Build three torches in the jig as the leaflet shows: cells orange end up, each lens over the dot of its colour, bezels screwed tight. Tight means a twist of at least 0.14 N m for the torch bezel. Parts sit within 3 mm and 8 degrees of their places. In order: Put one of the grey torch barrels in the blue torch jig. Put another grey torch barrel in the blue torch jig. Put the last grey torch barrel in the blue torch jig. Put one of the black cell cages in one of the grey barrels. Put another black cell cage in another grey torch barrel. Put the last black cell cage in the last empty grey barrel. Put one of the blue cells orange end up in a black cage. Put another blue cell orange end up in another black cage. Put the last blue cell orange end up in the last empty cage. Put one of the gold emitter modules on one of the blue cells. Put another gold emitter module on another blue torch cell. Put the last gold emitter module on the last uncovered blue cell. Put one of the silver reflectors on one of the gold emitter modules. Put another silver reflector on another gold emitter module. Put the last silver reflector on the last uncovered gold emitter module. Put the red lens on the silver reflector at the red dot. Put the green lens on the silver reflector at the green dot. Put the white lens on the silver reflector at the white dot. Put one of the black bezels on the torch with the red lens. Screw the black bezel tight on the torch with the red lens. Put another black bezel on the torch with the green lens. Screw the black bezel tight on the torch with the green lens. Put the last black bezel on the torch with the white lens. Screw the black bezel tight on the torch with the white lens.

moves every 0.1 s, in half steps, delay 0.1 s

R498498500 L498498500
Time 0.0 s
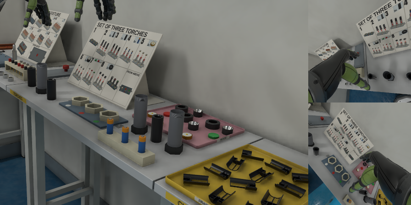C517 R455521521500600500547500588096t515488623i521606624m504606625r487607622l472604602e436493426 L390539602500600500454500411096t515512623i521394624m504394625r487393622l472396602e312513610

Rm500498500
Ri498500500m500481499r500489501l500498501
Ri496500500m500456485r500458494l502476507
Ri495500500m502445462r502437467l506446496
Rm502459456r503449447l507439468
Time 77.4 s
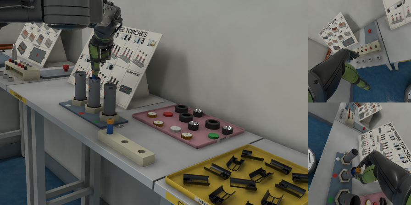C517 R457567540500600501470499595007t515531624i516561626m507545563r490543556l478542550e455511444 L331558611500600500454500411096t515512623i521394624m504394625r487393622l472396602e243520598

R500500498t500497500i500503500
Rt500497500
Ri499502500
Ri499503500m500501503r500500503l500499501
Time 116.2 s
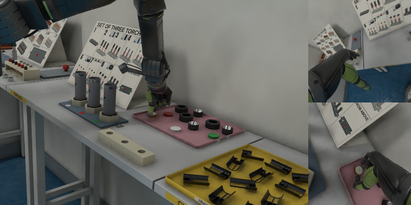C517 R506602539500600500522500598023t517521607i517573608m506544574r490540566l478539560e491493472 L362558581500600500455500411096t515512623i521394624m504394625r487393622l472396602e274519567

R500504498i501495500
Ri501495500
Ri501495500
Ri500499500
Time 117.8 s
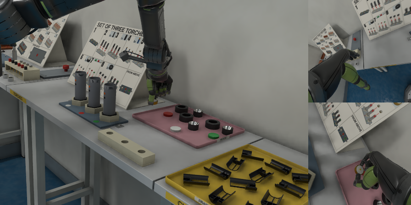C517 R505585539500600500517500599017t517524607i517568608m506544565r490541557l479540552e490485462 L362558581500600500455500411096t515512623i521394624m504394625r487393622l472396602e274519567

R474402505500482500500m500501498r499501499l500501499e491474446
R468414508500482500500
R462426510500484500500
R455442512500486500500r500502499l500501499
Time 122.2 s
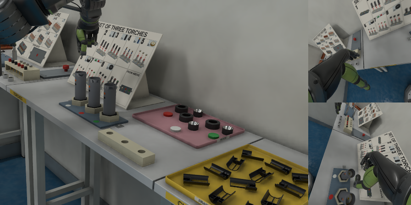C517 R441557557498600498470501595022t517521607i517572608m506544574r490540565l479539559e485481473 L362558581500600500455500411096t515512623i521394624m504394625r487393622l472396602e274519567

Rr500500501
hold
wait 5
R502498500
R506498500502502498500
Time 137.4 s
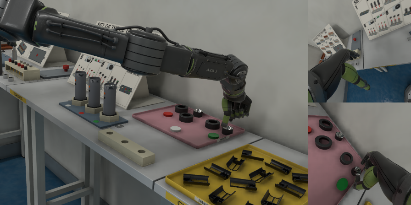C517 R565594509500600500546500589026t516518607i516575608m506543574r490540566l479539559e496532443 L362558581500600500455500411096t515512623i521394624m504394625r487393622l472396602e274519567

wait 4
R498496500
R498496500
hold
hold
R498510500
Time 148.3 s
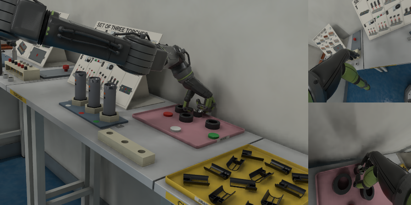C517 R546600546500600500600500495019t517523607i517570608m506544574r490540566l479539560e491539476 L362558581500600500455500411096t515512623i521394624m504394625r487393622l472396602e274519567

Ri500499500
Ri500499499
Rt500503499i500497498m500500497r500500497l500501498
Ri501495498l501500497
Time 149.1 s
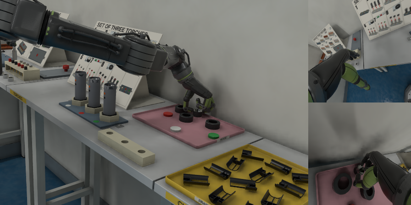C517 R546599546500600500600500495017t518524606i517568608m506544569r491540561l480540555e491539476 L362558581500600500455500411096t515512623i521394624m504394625r487393622l472396602e274519567

R496466496m500500497r500500497l500500498
R492454492502498500500
R473446483500492500500m500500497r499501497l500501498
R454444470500488500500
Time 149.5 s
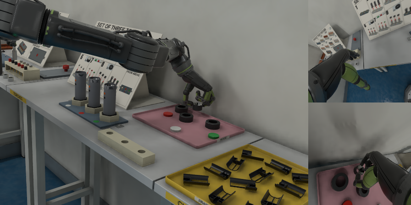C517 R544591544500600500600500498017t517524607i517568608m506544566r490540558l479540553e494536471 L362558581500600500455500411096t515512623i521394624m504394625r487393622l472396602e274519567

R436452459500480500500m500500497
R423464452500474500500t499504498m500501498r500501499l500501499e516476417
R414472454500470500500
R406472465500468502500
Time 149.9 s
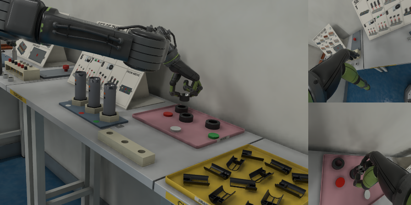C517 R528582535502600501599498516017t517524607i517568608m506545563r490542556l478541551e497531454 L362558581500600500455500411096t515512623i521394624m504394625r487393622l472396602e274519567

R403474481498468502500r500502499
R402472495498468502500
R400472507498468502500
R401472517500468502500
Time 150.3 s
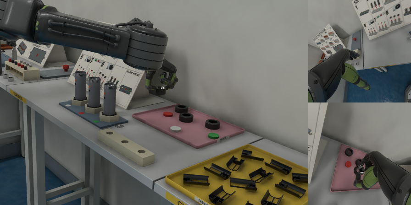C517 R504576534501600500591499542017t517524607i517568608m506545563r490543556l478541551e497530448 L362558581500600500455500411096t515512623i521394624m504394625r487393622l472396602e274519567

R401472525500468502500
R403470529500468502500e502496534
R405470529500468500500
R405472531500468500500
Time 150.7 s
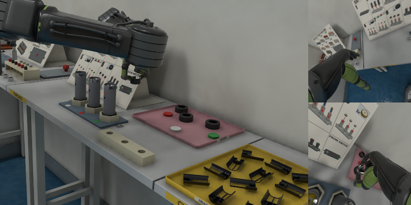C517 R486571540501600501580499560017t517524607i517568608m506545563r490543556l478541551e497529455 L362558581500600500455500411096t515512623i521394624m504394625r487393622l472396602e274519567

R405472531500468502500
R407472531500468502500
R407472529500468500500
R405474531500468500500e486494569
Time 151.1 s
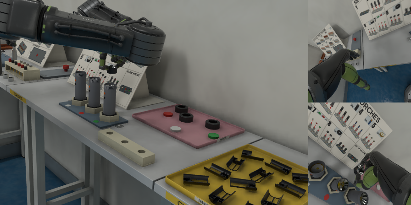C517 R465565547500600501563499578017t517524607i517568608m506545563r490543556l478541551e496530468 L362558581500600500455500411096t515512623i521394624m504394625r487393622l472396602e274519567

R407480531500472500500e482494571
R411488529500476500500e476502571
R425504522500484500500e477508559
R445520517500492502500
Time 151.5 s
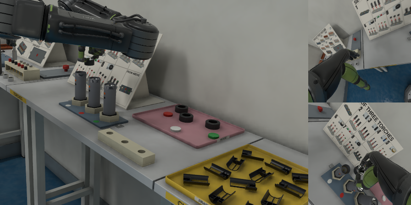C517 R446563554501600500548499588017t517524607i517568608m506545563r490543556l478541551e491530483 L362558581500600500455500411096t515512623i521394624m504394625r487393622l472396602e274519567

R468526510
R486524503
R498514498
hold
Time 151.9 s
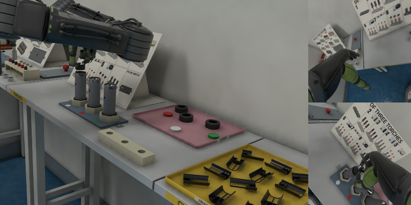C517 R442568556500600500547500588017t517524607i517568608m506545563r490543556l478541551e489533486 L362558581500600500455500411096t515512623i521394624m504394625r487393622l472396602e274519567

hold
hold
R500504498498498500500
R500508500496500500500t500503498i501495499r500500501
R502510502m500500501
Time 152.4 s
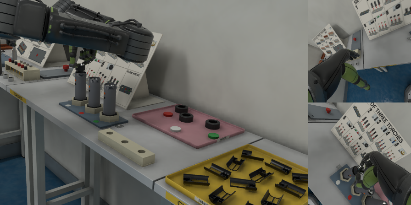C517 R442569556500600499546501589017t517524607i517568608m506545563r490543556l478541551e489534486 L362558581500600500455500411096t515512623i521394624m504394625r487393622l472396602e274519567

R504510502r500499501l500500501
R502508498t500502499m500500502
R500506496r500499501
R500506498l501500501
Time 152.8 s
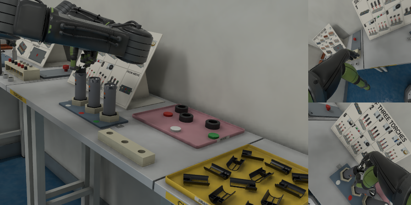C517 R442572556500600498547502588017t517525607i517568608m506545565r490542557l478541552e489535486 L362558581500600500455500411096t515512623i521394624m504394625r487393622l472396602e274519567

R500506498i500496499
R500504498t500501500i500499500l500499500
Rt500499500i500501500r500500499l499500499
Rt500496500i500503499
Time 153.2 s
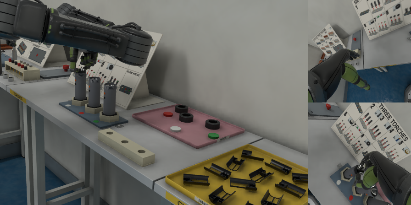C517 R442573556500600498547502588017t517525607i517569609m506545565r490542558l478541552e489536486 L362558581500600500455500411096t515512623i521394624m504394625r487393622l472396602e274519567

Ri500503500
hold
Ri500502500m500499503r500500503l501499502
Rt499497500i499504499m500499505r500499504l501498503
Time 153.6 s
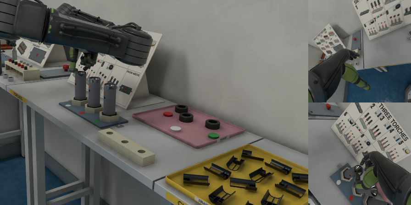C517 R442573556500600498547502588023t517521607i517572609m506545565r490542557l477541552e489536486 L362558581500600500455500411096t515512623i521394624m504394625r487393622l472396602e274519567

R502484498m500499507l502498504
R502470498r500497504l501499505
R510454495500498500500m500500504
R520446491500496500500r500499503
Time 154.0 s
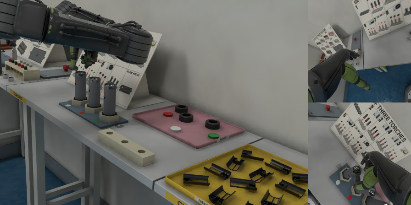C517 R443569556500600498547502588027t516518607i516575608m506543572r490540562l479539557e489533486 L362558581500600500455500411096t515512623i521394624m504394625r487393622l472396602e274519567

R537450484500494500500l500500502
R553466477500494500500
R573480472500490500500r500501501e530478422
R585494470500488500500r500501501
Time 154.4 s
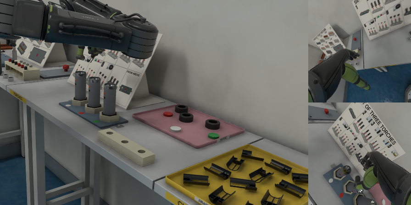C517 R452560553500600498542502591027t516518607i516576608m506543574r490539564l479539559e494528474 L362558581500600500455500411096t515512623i521394624m504394625r487393622l472396602e274519567

R592506467502488500500r500501501
R594512465502486500500r500500501
R594514467502486500500
R595516469502486500500
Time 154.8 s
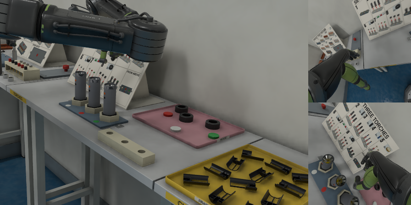C517 R473562545500600499533501594027t516518607i516576608m506544574r491540565l479539560e498527453 L362558581500600500455500411096t515512623i521394624m504394625r487393622l472396602e274519567

R597518471500488500500
R597516475500488500500
R597514481502486500500
R596514489502486500500
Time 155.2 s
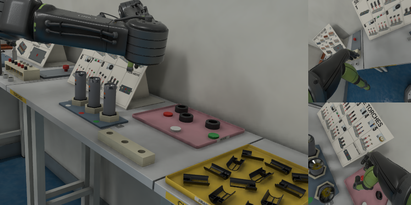C517 R494566540500600499523501597027t516518607i516576608m506544574r491540566l479539560e497525441 L362558581500600500455500411096t515512623i521394624m504394625r487393622l472396602e274519567

R586516502502488498500
R575520510500490498500
R559532513500490498500
R545548514502490498500e501512522
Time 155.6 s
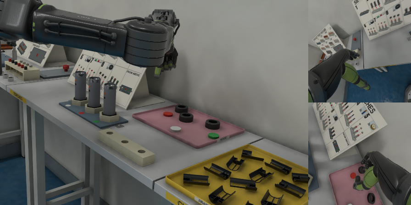C517 R513570540500600499514501599027t516518607i516576608m506544574r491540566l479539560e497528443 L362558581500600500455500411096t515512623i521394624m504394625r487393622l472396602e274519567

R531570510502488500500e499518520
R520584505502490500500e499526522
R512584501500492498500
R504570500
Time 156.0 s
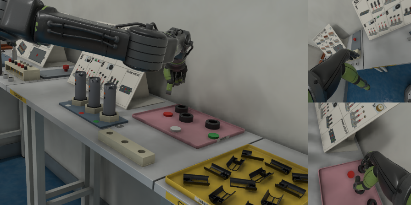C517 R519587542500600500506500600027t516518607i516576608m506544574r491540566l479539560e497533448 L362558581500600500455500411096t515512623i521394624m504394625r487393622l472396602e274519567

R500550500
R498532500
R498514500
hold
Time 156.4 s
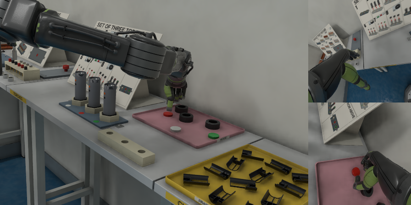C517 R520598543500600500505500600027t516518607i516576608m506544574r491540566l479539560e496536449 L362558581500600500455500411096t515512623i521394624m504394625r487393622l472396602e274519567

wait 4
R498496498
hold
hold
R498506498
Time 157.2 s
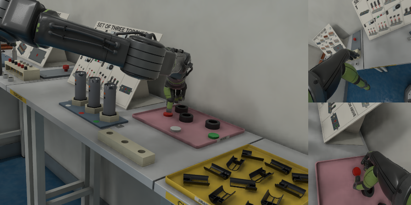C517 R520597543501600500505500600027t516518607i516576608m506544574r491540566l479539560e496536449 L362558581500600500455500411096t515512623i521394624m504394625r487393622l472396602e274519567

R500516496
R500520496
R500516498t501505500i501495500
R500510498
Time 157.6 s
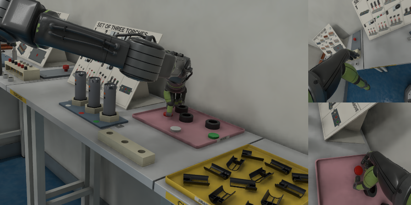C517 R520602542500600500505500600026t516519607i516575608m506544574r491540566l479539560e496537449 L362558581500600500455500411096t515512623i521394624m504394625r487393622l472396602e274519567

Ri501495500
R498498500i500495500
Rt500501500i500495500
hold
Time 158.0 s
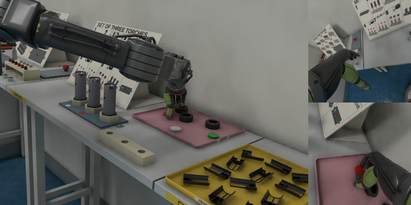C517 R520602542500600500505500600018t517523607i517568608m506544574r491540566l479539560e496537449 L362558581500600500455500411096t515512623i521394624m504394625r487393622l472396602e274519567

Rt500503500i500499500
Rt500501499i500499499
Rt500504498i500496498m500500497r499501498l500500498
Ri501495498r500500497l501500497
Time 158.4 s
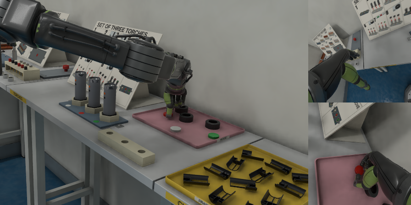C517 R520602542501600500505500600017t517524606i517567607m506544572r490540565l479539559e496537449 L362558581500600500455500411096t515512623i521394624m504394625r487393622l472396602e274519567

Rt501504499i501495499m500500497r500500497
R498492498i501494498m500500497r500500497l501501497
R498482498m500500497r500500497
R498464500m500500497r500500497l500500498
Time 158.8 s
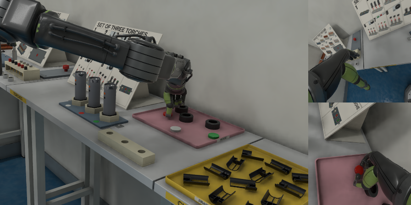C517 R520601542500600500505500600016t518524607i517567608m506544569r490540561l479540555e496537449 L362558581500600500455500411096t515512623i521394624m504394625r487393622l472396602e274519567

R496444498t499504498m500500497r500500497l500500498
R492422498
R486406499m500500497r500501497l500501498
R476404497
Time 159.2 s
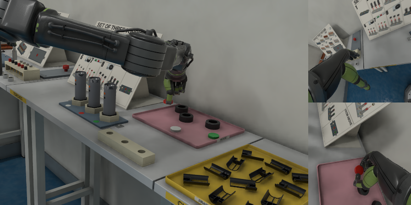C517 R519585542501600500505500600016t517524607i517567608m506544566r490540558l479540553e497532446 L362558581500600500455500411096t515512623i521394624m504394625r487393622l472396602e274519567

R466412498
R458426496500498500500m500501498r499501499l500501499e504472492
R450440495
R438456495500500502500
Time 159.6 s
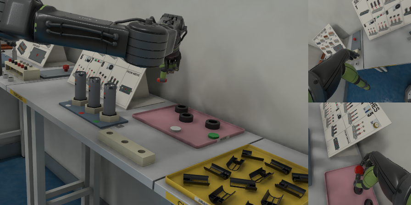C517 R508568541501600500504500600017t517524607i517567608m506545563r490542557l478541552e497526443 L362558581500600500455500411096t515512623i521394624m504394625r487393622l472396602e274519567

R428470496r500502499l500501499
R418482494
R408492493
R397498491
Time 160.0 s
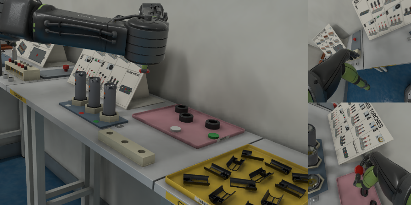C517 R489565540501600500505500600017t517524607i517567608m506545563r490543556l478542551e497525442 L362558581500600500455500411096t515512623i521394624m504394625r487393622l472396602e274519567

R393500492
R391500492
R393502492
R406510493
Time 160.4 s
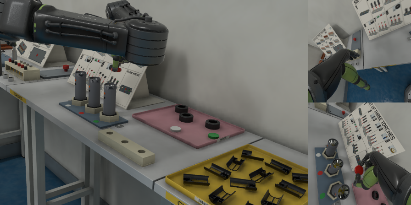C517 R469565539501600501505499600017t517524607i517567608m506545563r490543556l478542551e497527445 L362558581500600500455500411096t515512623i521394624m504394625r487393622l472396602e274519567

R422516494
R448520495
R472520495
R490512497
